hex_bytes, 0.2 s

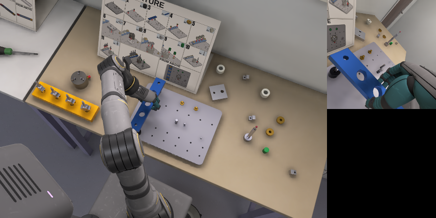R -46 1034 440, 0 100 0, 92 0 -40, 32, tips 15 16 106, 18 61 105, 4 60 105. Base. Camera 1126, 1 93 38, 100 -1 0

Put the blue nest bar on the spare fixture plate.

8077FE835800800800C89800800800800800800800800800800800800
